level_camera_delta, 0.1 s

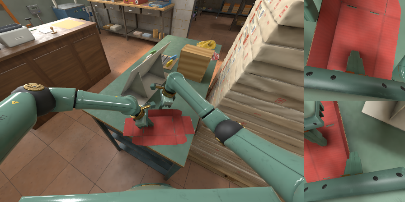R 51 530 398, -27 96 1, -3 -2 100, 0. L -4 573 307, 48 88 1, 3 0 -100, 0. Base. Head -2 50. Camera 590, 0 77 64, 100 0 0

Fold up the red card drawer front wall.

R501507478498500500500 L499509501500500501501 B500500500
